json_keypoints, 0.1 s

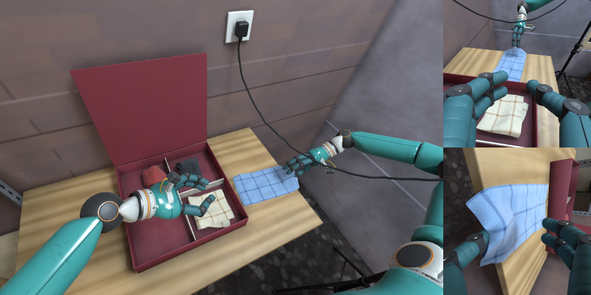R 487 -329 778, 14 82 -56, 10 55 83, 65, tips 0 -42 145, 12 41 146, -12 41 147. L 486 50 956, -1 -90 -44, -100 1 0, 25, tips 0 21 146, 12 -20 147, -12 -20 147. Base. Camera 252 191 1447, 53 -39 -75, -51 -85 8
{"right": {"points": [470.5, -427.2, 844.9, 482.9, -352.7, 742.4, 491.2, -305.7, 812.9], "thumb": [0.0, -41.6, 145.3], "index": [11.5, 40.7, 146.3], "middle": [-11.5, 40.6, 146.5]}, "left": {"points": [487.2, 158.4, 1007.9, 463.8, 50.6, 955.7, 508.3, 50.2, 955.7], "thumb": [0.0, 21.3, 145.8], "index": [11.5, -20.2, 147.1], "middle": [-11.5, -20.4, 147.1]}, "base": [0.0, 0.0, 0.000]}

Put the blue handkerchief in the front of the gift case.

{"right": {"points": [469.7, -432.5, 844.9, 482.1, -358.0, 742.4, 490.4, -311.0, 813.0], "thumb": [0.0, -41.8, 145.3], "index": [11.5, 41.0, 146.4], "middle": [-11.5, 41.0, 146.5]}, "left": {"points": [487.2, 158.4, 1007.9, 463.9, 50.6, 955.7, 508.3, 50.1, 955.7], "thumb": [0.0, 21.6, 145.9], "index": [11.5, -20.1, 147.1], "middle": [-11.5, -20.3, 147.1]}, "base": [0.2, 0.1, 0.000]}
